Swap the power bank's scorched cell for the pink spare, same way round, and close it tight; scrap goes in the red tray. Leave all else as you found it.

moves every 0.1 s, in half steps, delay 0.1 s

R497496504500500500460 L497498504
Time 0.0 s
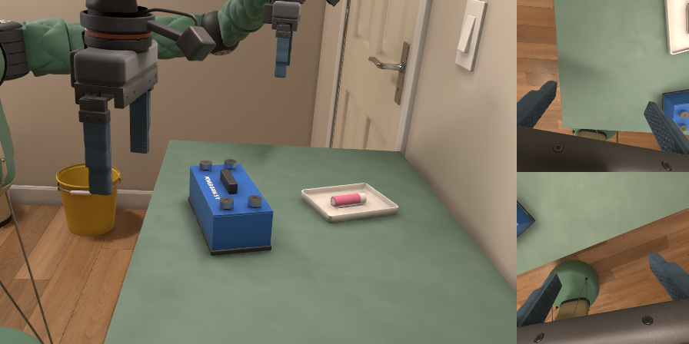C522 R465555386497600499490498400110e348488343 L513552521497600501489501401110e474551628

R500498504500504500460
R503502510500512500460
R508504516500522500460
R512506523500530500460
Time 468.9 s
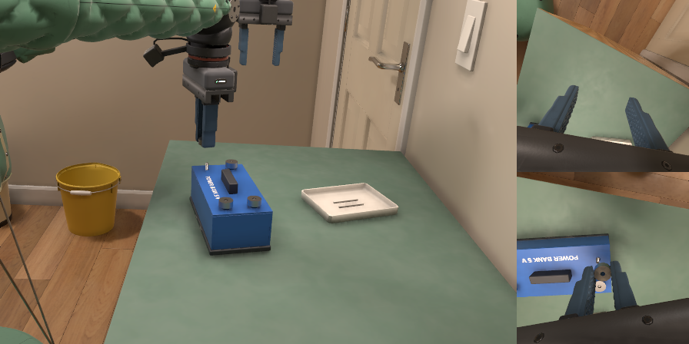C522 R483574469501600503453498588020e420512357 L503553537500600496596501529060e445517649

R499506498500480500500e513516503
R499504502500490500500e514514505
R499500502500496500500
hold
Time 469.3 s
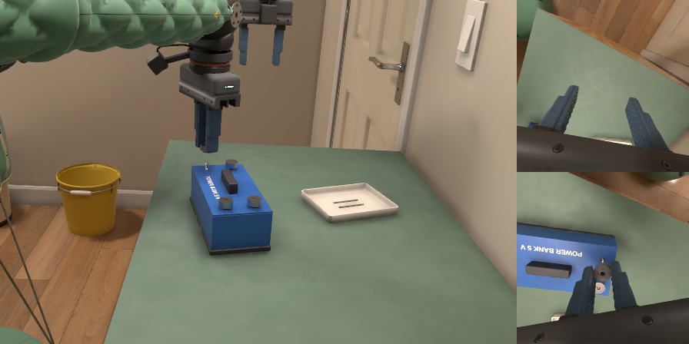C522 R483576468500600503439498579020e421514356 L503553537500600496596501529060e445518649

hold
R498500501
R498506501
R498512501
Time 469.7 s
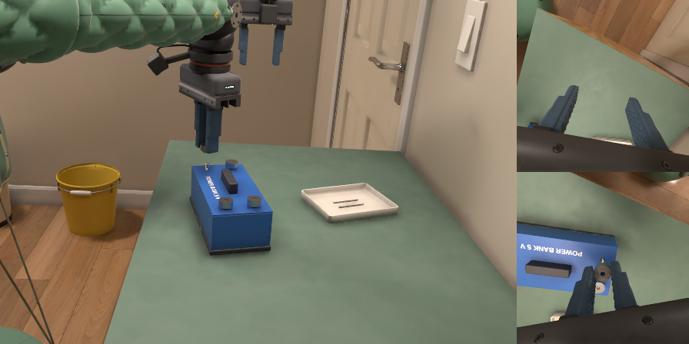C522 R483576468500600503438498579020e420514356 L503553537500600496596501529060e445518649

R501514502
R499512502
R499508502
hold
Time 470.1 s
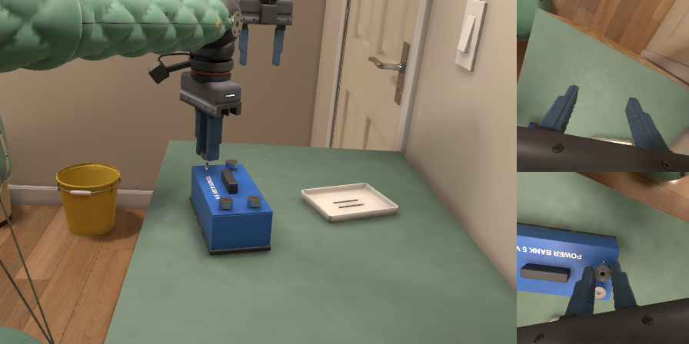C522 R484579468500600503439497579020e421515356 L503553537500600496596501529060e445518649

hold
hold
R499498502
R499500502
hold
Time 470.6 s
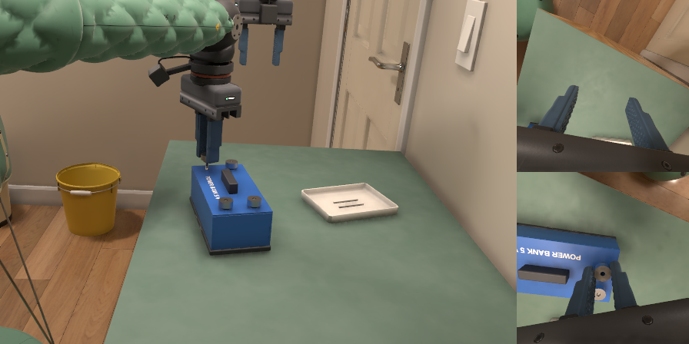C522 R484580468500600504439497579020e421515356 L503553537500600496596501529060e445518649

R498500501
R498500501
R498500501
R499500502
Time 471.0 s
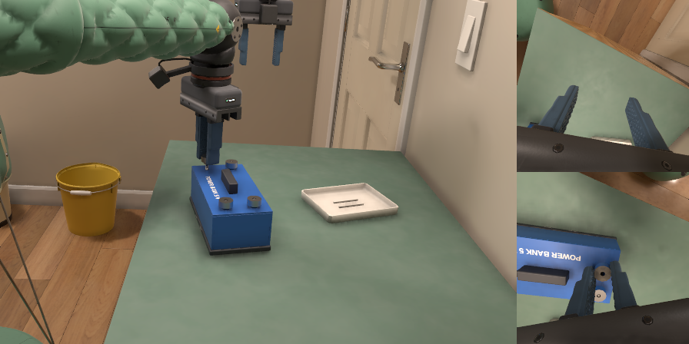C522 R484581468500600504439497579020e421516356 L503553537500600496596501529060e445518649

R499500502
hold
hold
R496498501
R496500501
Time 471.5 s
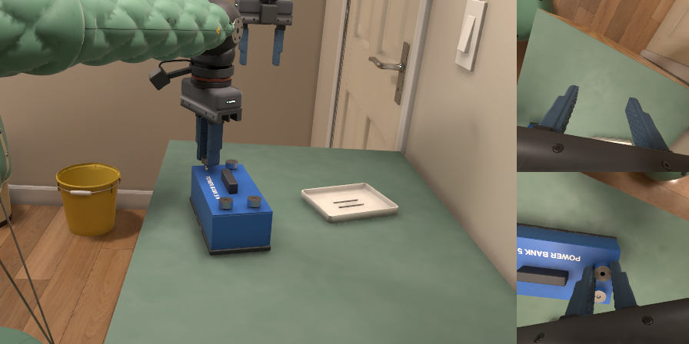C522 R484581468500600504439497579020e422516356 L503553537500600496596501529060e445518649

R497502503
R497504503
hold
R498500501e508492508
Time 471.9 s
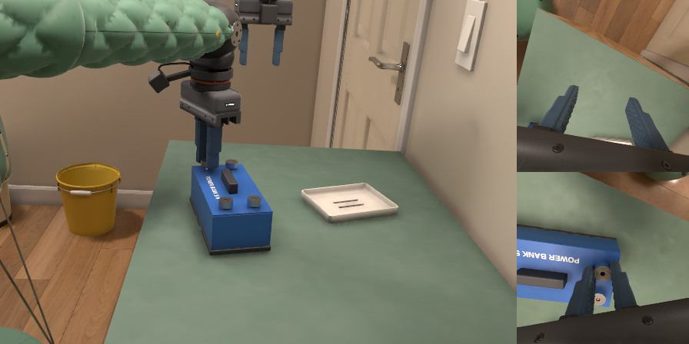C522 R484583468500600503439498579020e422516356 L503553537500600496596501529060e445518649

Re507490511
hold
hold
hold
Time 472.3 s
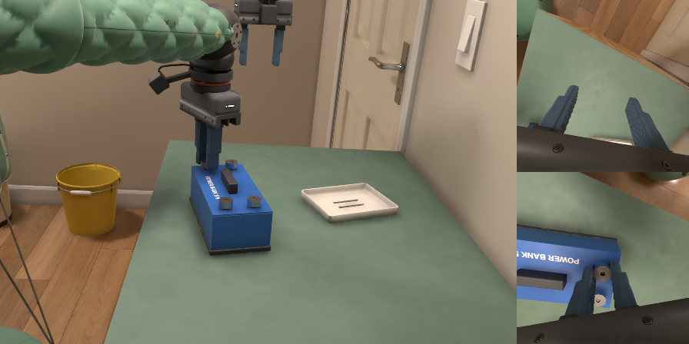C522 R484583468500600503439497579020e421515356 L503553537500600496596501529060e445518649

R499498502
R499498502500504500500
R498500501500522500500
R498500501500546500500
R498498501498574501500e506490509
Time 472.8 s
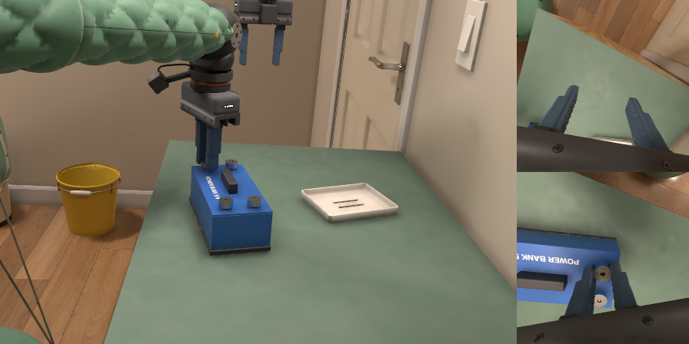C522 R484583468501600503444497583020e421514356 L503553537500600496596501529060e445518649

R498498501498594501500e507486511
R499498502500602500500e503480512
R499498502499606498500e504476514
R499498502498608501500e504478514
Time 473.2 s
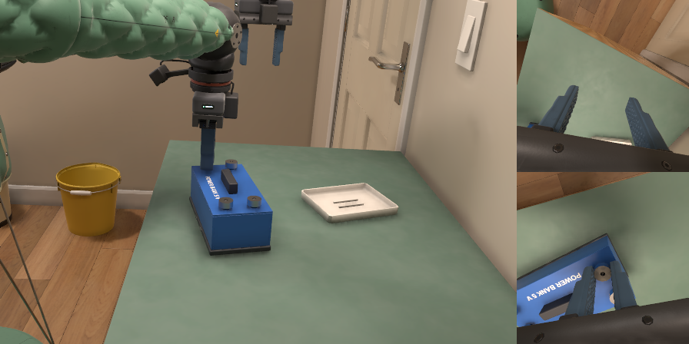C522 R485583467502600502505498600020e420510357 L503553537500600496596501529060e445517649

R497498503500608500500e502478516
R497498503500606500500e502476516
R497498503500606500500e502474516
R497498503500604500500e503474518
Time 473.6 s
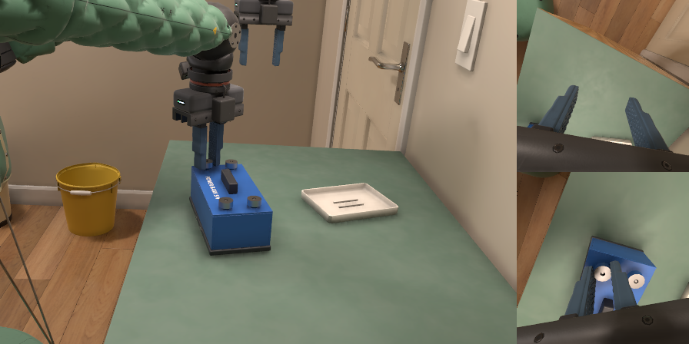C522 R485583465503600500576498565020e418505359 L503553537500600496596501529060e445518649

R497498503500606500500e503472520
R497498503500604500500e504470522
R499498502500606500500e502468524
R499498502500608500500e503468526
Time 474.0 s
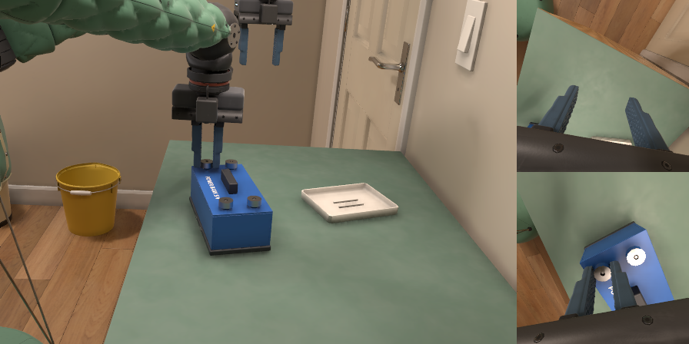C522 R484583463502600498600498493020e416498362 L503553537500600496596501529060e445517649

R499498502500606500500e503468526
R499498502500606500500e502464529
R499498502500606500500e500462531
R501498502500606500500e501460535
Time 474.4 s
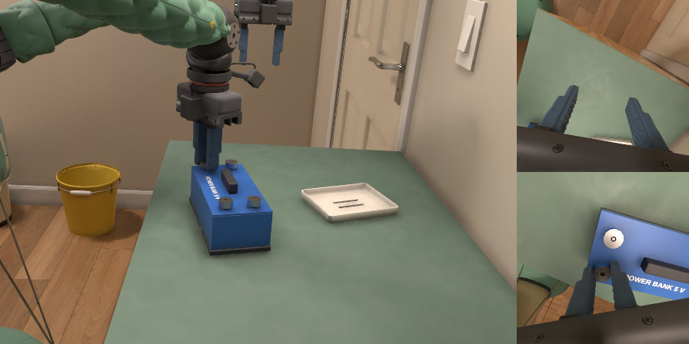C522 R482583463499600497563498423020e414490366 L503553537500600496596501529060e445518649

R501498502500606500500e502456539
R501498502499604498500e501454541
R501498502498606499500e498452546
R501496502498608501500e497450551
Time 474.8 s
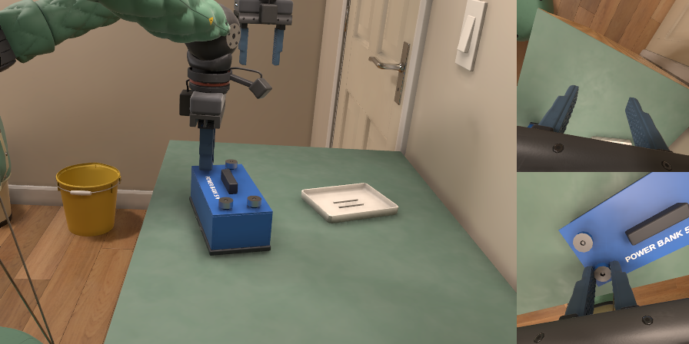C522 R481583464497600499490499400020e411481372 L503553537500600496596501529060e445517649

R499496502500608500500e496446555
R501496502499608498500e498442561
R501496502498604499500e499452558
R501496502498602499500e506476536
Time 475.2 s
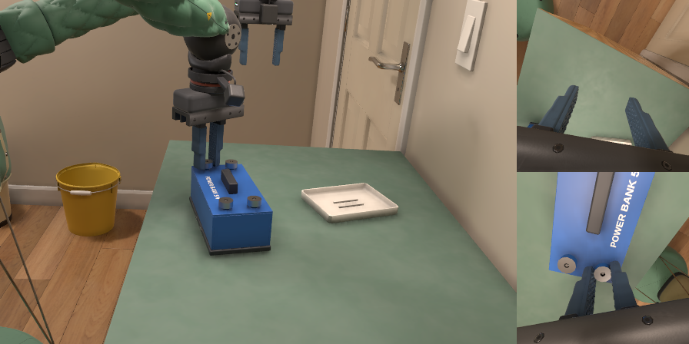C522 R481583466497600501422498438020e408469382 L503553537500600496596501529060e445517649

R501496502500598500500e507480533
R500496500500582500500e510488522
R498496501499562498500e516510498
R498496501499538498500e518520489
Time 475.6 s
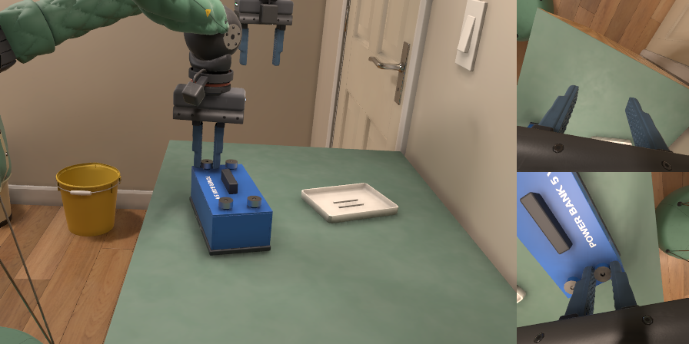C522 R482583467497600503400497504020e406463389 L503553537500600496596501529060e445517649

Re518514497
hold
hold
R498496501500500500515
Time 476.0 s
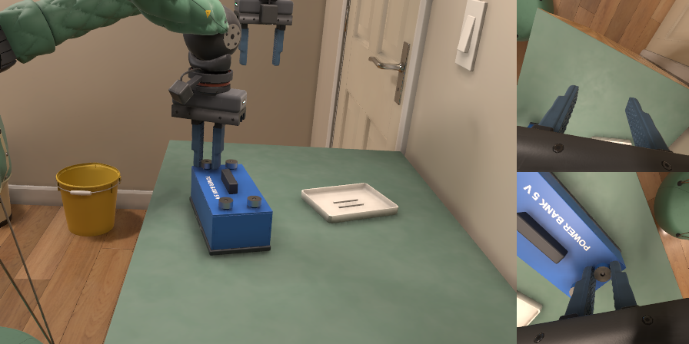C522 R482583468498600503402498521020e407465386 L503553537500600496596501529060e445517649

R498496501500500500509e518512499
Re521518492
hold
hold
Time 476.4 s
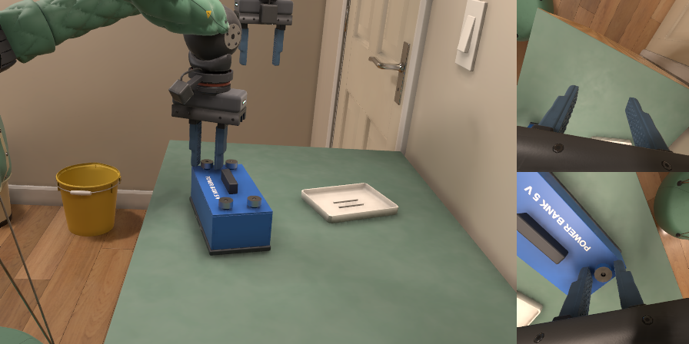C522 R482583467498600503402498521029e407466385 L503553537500600496596501529060e445517649

Re520516497
R497496503500498500500e521526486
R498498501500480500500e530550465
R498498501500458500500e535566453
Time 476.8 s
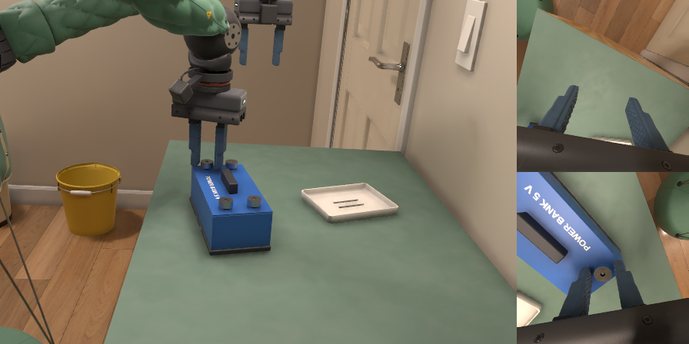C522 R482583468498600503402498519029e408469382 L503553537500600496596501529060e445517649

R498498501500432500500e532562458
R499496502499408498500e528556467
R497496503499396498500e529554471
R497498503500394500500e528552474
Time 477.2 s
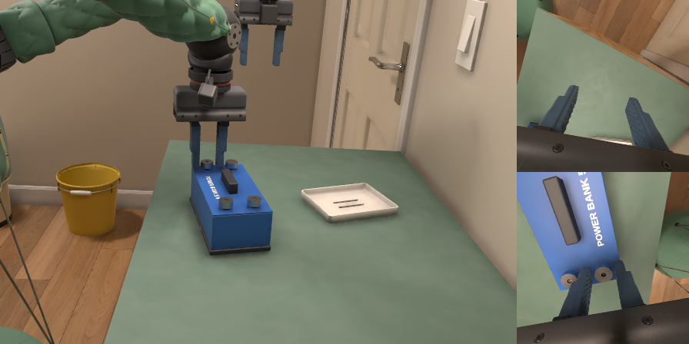C522 R481583467498600502407498462029e412481372 L503553537500600496596501529060e445517649

R499498502500396500500e526548481
R498498501500392500500e524548483
R498496501500392500500e524544483
R499496502500394500500e524540487
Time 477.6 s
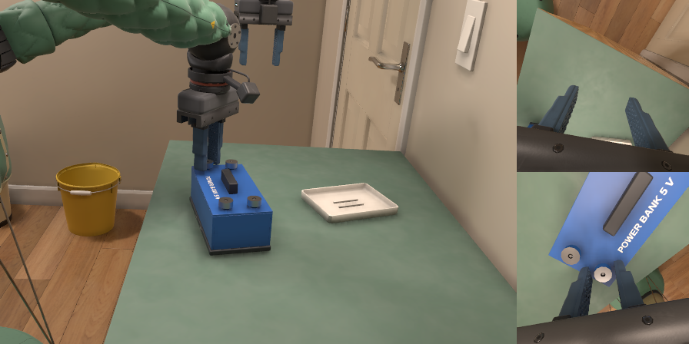C522 R481583465497600499471498404029e415493364 L503553537500600496596501529060e445517649

R497496503500396500500e522538490
R497496503500402500500e518522497
R499496502500402500500e516514500
R499496502499396498500e518524497
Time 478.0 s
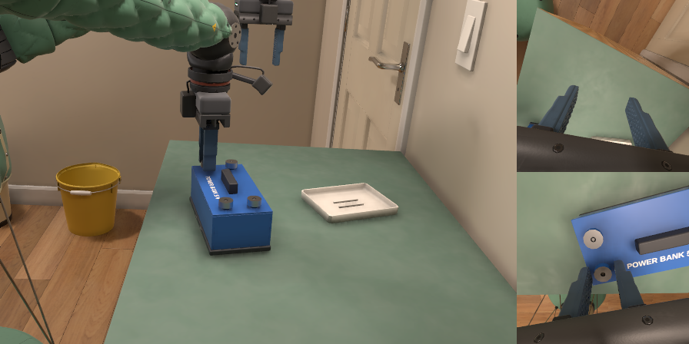C522 R482583464498600498545499410029e417498362 L503553537500600496596501529060e445517649

R498498501499392498500e519534493
R496500501500392500500e519534493
R496498501500392500500e519530495
R498498501500396500500e517530495
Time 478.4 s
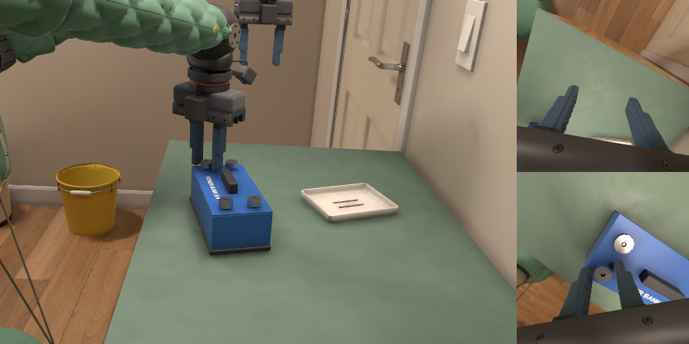C522 R484583463501600497592498461029e418503360 L503553537500600496596501529060e445517649

R499496502500394500500e518528497
R499496502500394500500e516528500
R499496502499392498500e516526498
R496498501499396498500e516526498
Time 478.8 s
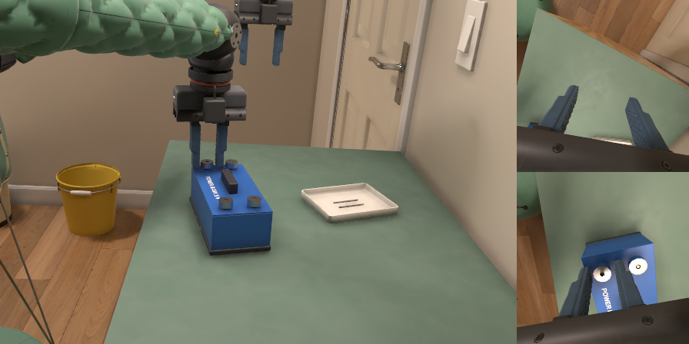C522 R485583464502600499592498539029e420509358 L503553537500600496596501529060e445517649

R496496501500394500500e516524500
R499498502500394500500e517524502
R501496502500392500500e517524502
R498498501500392500500e516522500
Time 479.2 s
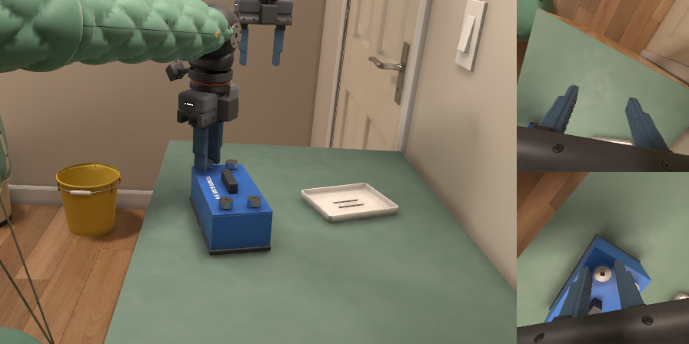C522 R486583466502600501527498596029e422515356 L503553537500600496596501529060e445518649

R496498501500394500500e515522500
R497498503500392500500e515522500
R499496502500408500500e510504506
R499496502500430500500e503484510
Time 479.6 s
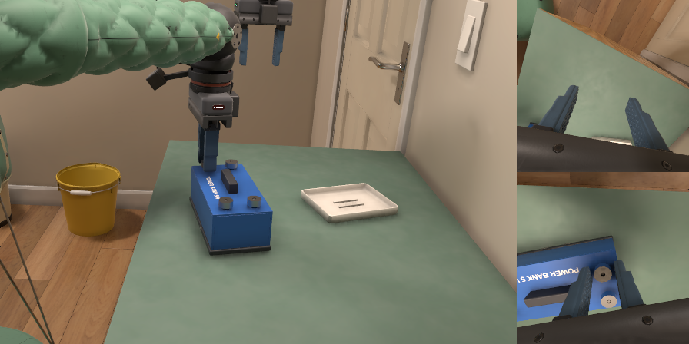C522 R484583467501600503460498591029e423518355 L503553537500600496596501529060e445518649

R497496503499458498500e504486507
R496496501500482500500e507498504
R498496501
R498498501500500500494
